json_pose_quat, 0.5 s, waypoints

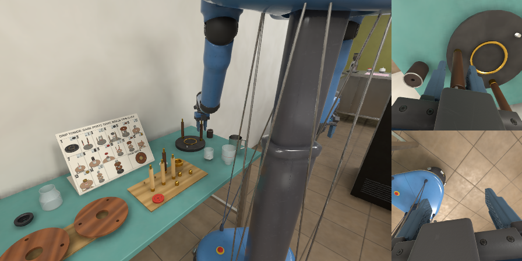R 296 -446 174, 0 0 -100, 0 -100 0, 94. L 571 214 110, 0 0 -100, -21 98 0, 37. Base. Camera -678 363 662, 91 -8 -41, -8 -100 1
{"right": {"position": [0.296, -0.446, 0.174], "rotation": [0.000, 1.000, -0.001, 0.000], "gripper": 0.094}, "left": {"position": [0.571, 0.214, 0.110], "rotation": [0.000, -0.107, 0.994, 0.001], "gripper": 0.037}, "base": [0.000, 0.000, 0.000]}

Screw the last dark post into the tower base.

{"right": {"position": [0.295, -0.446, 0.174]}, "left": {"position": [0.571, 0.214, 0.126], "rotation": [0.000, -0.308, 0.951, 0.001]}, "base": [0.000, 0.000, 0.001]}
